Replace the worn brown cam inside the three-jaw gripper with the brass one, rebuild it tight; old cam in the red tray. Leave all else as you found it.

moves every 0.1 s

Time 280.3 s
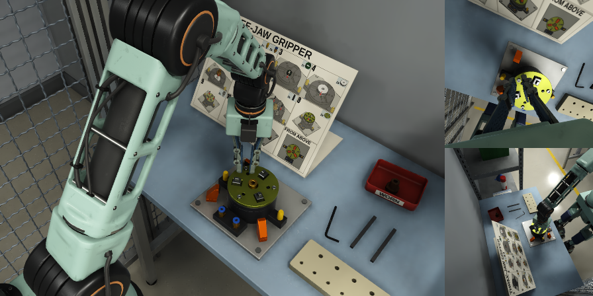C547 R515689412501600500600499503016e485560353

R500500500500446500500
R500499500500446500500e516503490
R500500500500446500500
R501501501500446500500
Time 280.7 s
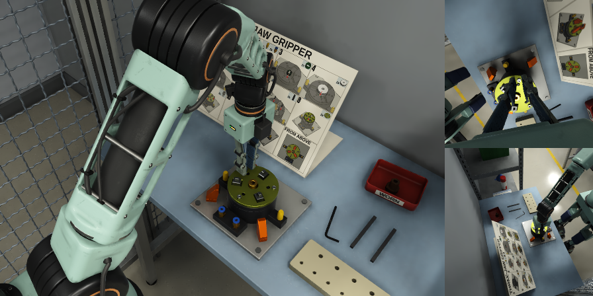C547 R515689412501600500566500575016e492561349

R500501501500445500500
R500500500500445500500
R501501500500446501500
R500501500500446501500
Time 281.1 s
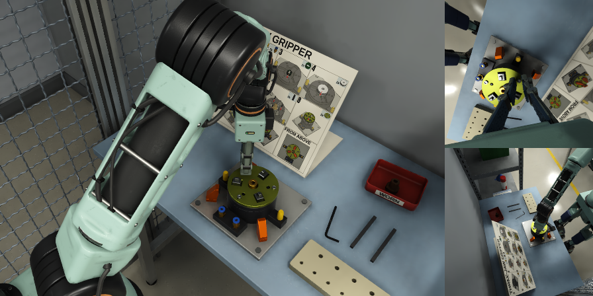C547 R515688412500600500490500599016e498563346

R500501500500449500500
R500502500500468500500
hold
hold
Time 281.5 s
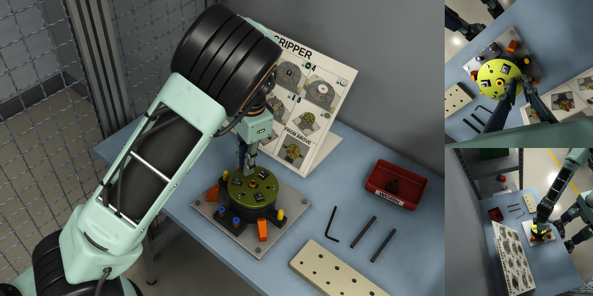C547 R515688412500600500453500588016e502565343

hold
R501503500500500500484
R501503501
hold
hold
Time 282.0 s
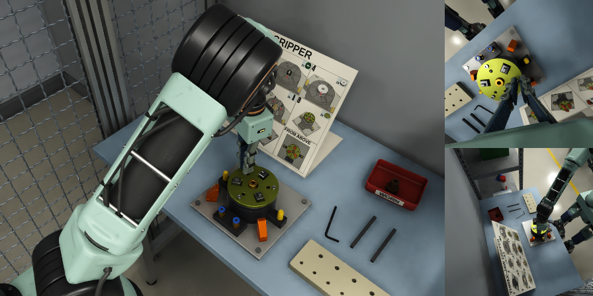C547 R515689412500600500452500588008e502565344

hold
hold
R500502500500513500500
R500502500500535500500
